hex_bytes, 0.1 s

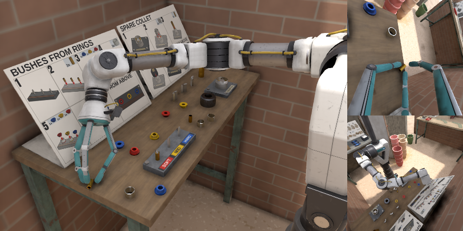R -215 552 554, -2 71 -71, -87 -36 -33, 26, tips 0 -19 200, 17 10 200, -17 10 199. Base. Camera 573, 0 54 84, 100 0 0

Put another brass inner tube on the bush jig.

7FD80780C800800800DA2800800800800800800800800800800800800
